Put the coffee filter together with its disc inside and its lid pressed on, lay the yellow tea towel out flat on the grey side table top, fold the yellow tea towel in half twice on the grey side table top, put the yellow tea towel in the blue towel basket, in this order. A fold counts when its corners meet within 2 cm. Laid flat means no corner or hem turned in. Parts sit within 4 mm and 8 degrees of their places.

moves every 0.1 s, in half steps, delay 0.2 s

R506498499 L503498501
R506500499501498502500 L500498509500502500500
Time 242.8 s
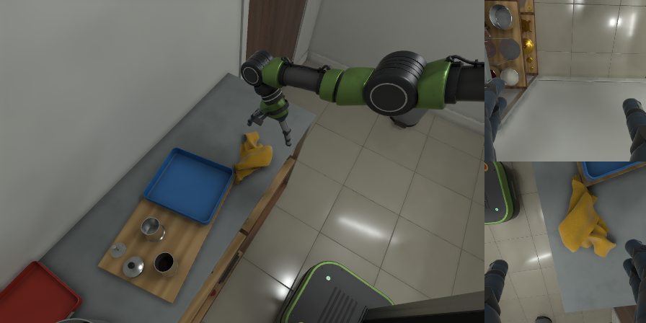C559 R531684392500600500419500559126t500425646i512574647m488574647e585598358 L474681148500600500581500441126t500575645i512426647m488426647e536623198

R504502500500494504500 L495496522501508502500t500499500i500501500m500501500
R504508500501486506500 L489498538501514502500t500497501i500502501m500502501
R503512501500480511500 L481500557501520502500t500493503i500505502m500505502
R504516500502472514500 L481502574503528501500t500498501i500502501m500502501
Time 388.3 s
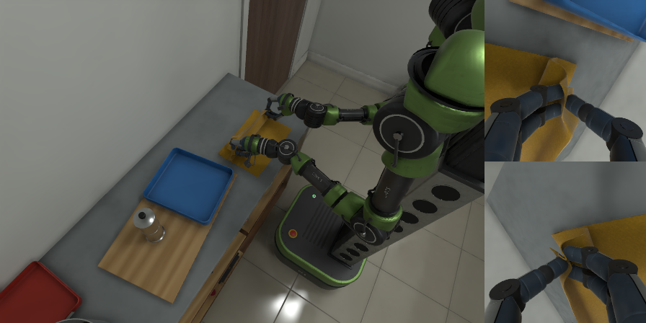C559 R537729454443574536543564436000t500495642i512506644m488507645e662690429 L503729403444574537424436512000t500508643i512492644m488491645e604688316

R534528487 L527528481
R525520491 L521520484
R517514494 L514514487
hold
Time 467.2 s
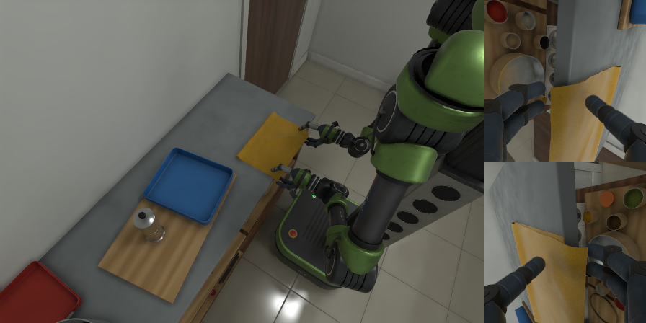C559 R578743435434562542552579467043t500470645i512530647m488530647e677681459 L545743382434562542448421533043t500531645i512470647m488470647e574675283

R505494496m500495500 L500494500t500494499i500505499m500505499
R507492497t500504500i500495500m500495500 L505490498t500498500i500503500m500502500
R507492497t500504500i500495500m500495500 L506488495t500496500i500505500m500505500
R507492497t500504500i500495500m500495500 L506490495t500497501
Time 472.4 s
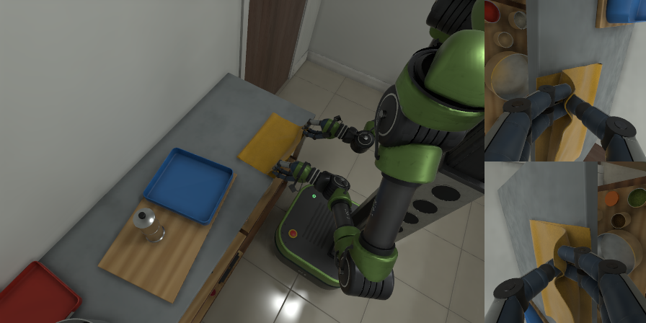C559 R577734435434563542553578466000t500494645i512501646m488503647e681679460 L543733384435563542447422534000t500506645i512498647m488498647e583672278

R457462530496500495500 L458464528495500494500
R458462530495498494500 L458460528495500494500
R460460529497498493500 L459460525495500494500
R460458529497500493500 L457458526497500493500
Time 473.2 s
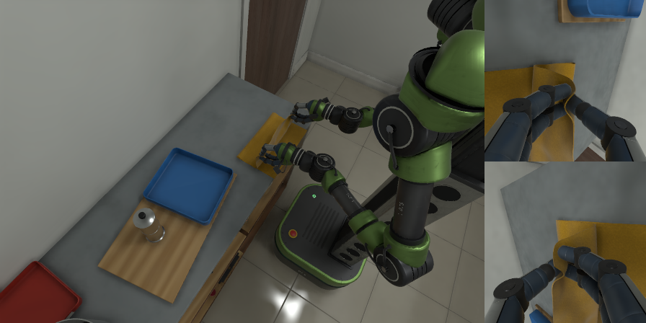C559 R563721445441571538560571462000t500494645i512501646m488503647e689681440 L529721393440570538441429538000t500506645i512498647m488498647e609677289

R460462529498500496500 L457460526496500495500
R462462532 L457460526
R462462532499500498500 L459462525
R462462532 L459464527
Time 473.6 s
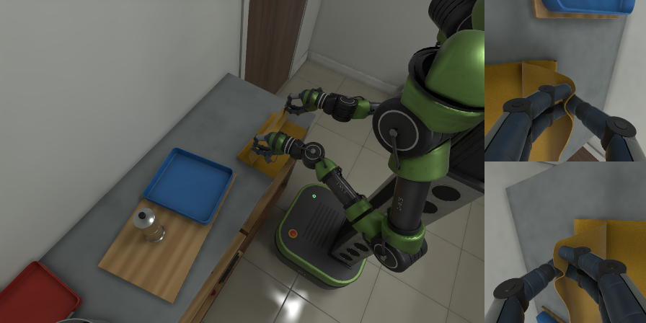C559 R556715450443574537562568460000t500494645i512501646m488503647e684683432 L521715398443574537438432539000t500506645i512498647m488498647e611681299

R461462531 L459464527
R459464527 L461466526
R462468523 L464468523
R472476517 L473476514
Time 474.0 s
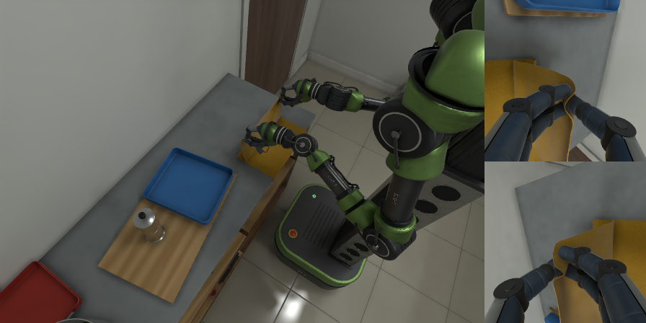C559 R549708456444574536562567460000t500494645i512501646m488503647e677686428 L514708403443574536438433540000t500506645i512498647m488498647e608685307

R483484512 L484484507
hold
R499494503
hold
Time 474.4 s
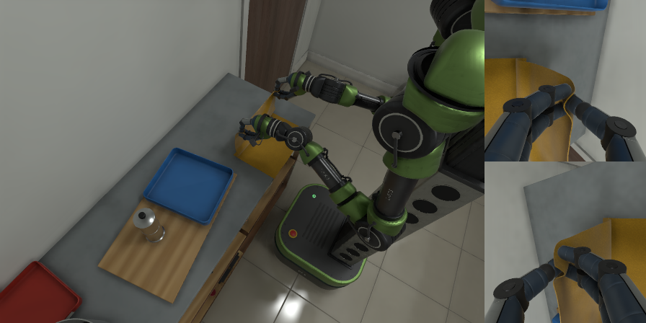C559 R543704459444574536563567460000t500494645i512501646m488503647e671688427 L509704406443574536438433540000t500506645i512498647m488498647e606687313

R502498499
hold
hold
hold
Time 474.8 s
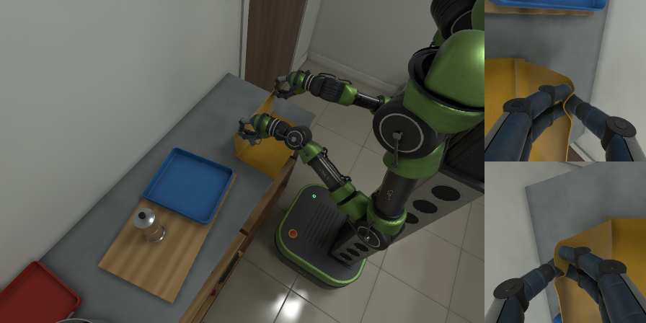C559 R543703459444574536562567460000t500494645i512501646m488503647e670688427 L509704406443574536438433540000t500506645i512498647m488498647e605687313

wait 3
R502502499 L502502499
R504508498 L504508498
R509518496 L508518494
R514528492 L516526491
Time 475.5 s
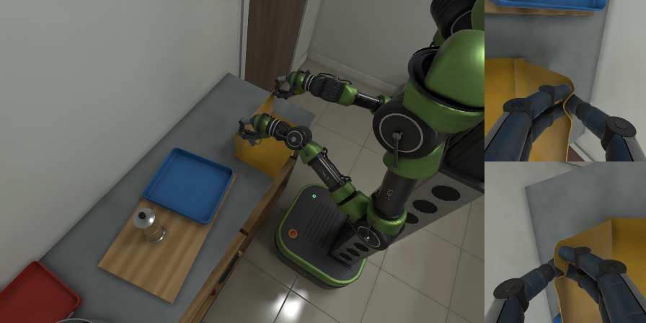C559 R543704459444574536562567460000t500494645i512501646m488503647e671688427 L509704406443574536438433540000t500506645i512498647m488498647e605687313

R522534486 L522532486
R529538481 L529534482
R533538476 L534536478
R534536474 L536538477
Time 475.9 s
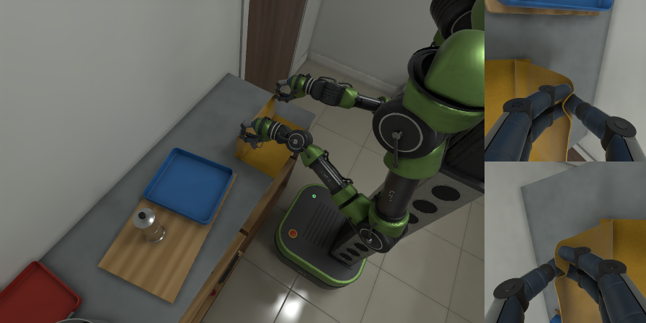C559 R545708458444574536562567460000t500494645i512501646m488503647e673688427 L511708405443574536438433540000t500506645i512498647m488498647e607686311

R535536476 L535538476
R533536476 L534536478
R533536476 L532534479
R534536478 L530534480
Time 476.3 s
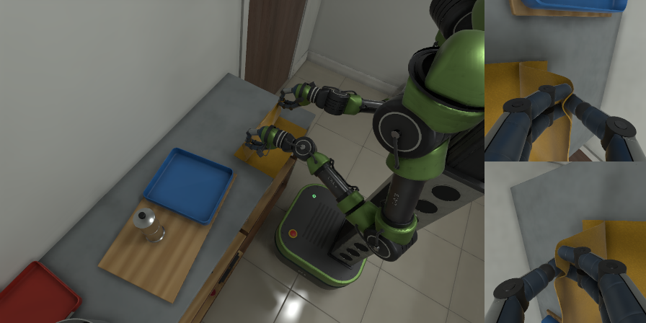C559 R551714454444574536562567460000t500494645i512501646m488503647e679686429 L516714401443574536438433540000t500506645i512498647m488498647e610684304

R534536478 L532536479
R534536478 L534538478499500498500
R536534477 L536538477
R536534477 L536538477
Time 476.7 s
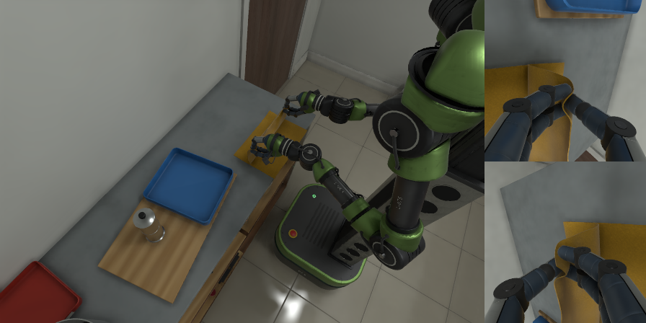C559 R556720450444574536562567460000t500494645i512501646m488503647e684684432 L522720398443574536438433540000t500506645i512498647m488498647e611681299

R538536477 L537538479
R537536475 L537538479
R535538476 L536538477
R533538476 L536536477
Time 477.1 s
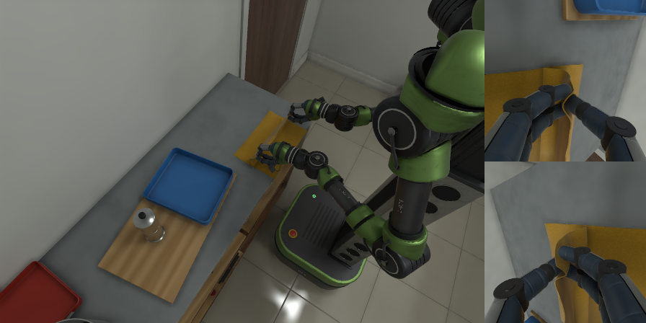C559 R562726446443574536562567460000t500494645i512501646m488503647e688682437 L528727394444574536437433540000t500506645i512498647m488498647e610678293

R531538477 L533534476
R529536481 L530530480
R522526486 L522522486
R514516492 L513514490
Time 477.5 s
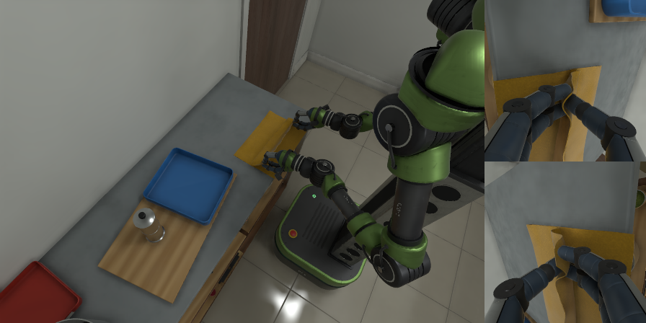C559 R568733442443574536562567460000t500494645i512501646m488502647e688680444 L534733390444574536437433540000t500506645i512498647m488498647e606676287

L506506495
hold
hold
hold
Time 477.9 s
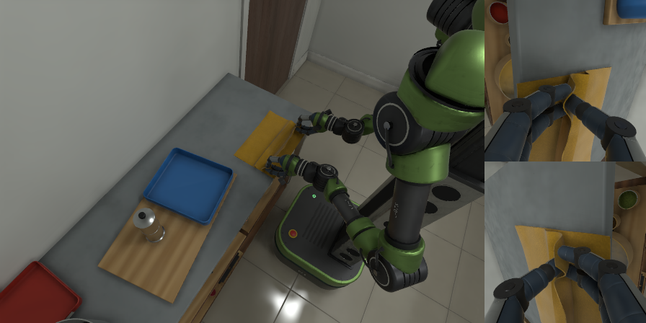C559 R571737440443574536562567460000t500494645i512501646m488502647e688680447 L537736388444574536437433540000t500506645i512498647m488498647e603675284

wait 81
R503498501 L501502497
R506500499 L505502496
R510502498 L507504492
R513504494 L512504492
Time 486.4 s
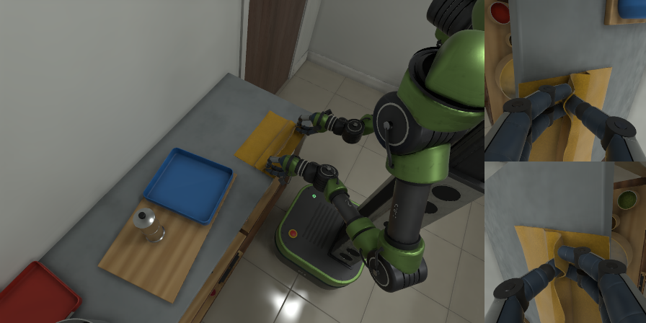C559 R571737440444574536562567460000t500494645i512501646m488502647e688680447 L537737388444574536437433540000t500506645i512498647m488498647e603675284

R514504492 L515506489
R513504490 L515506489
R511504491 L513504490
R508504494 L510502493
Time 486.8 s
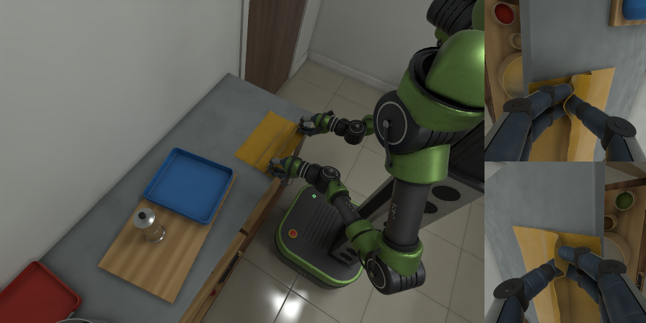C559 R573737439444574536562567460000t500494645i512501646m488502647e688679450 L539737386444574536437433540000t500506645i512498647m488498647e601674282

R505502496 L506502495
hold
R502500499
hold
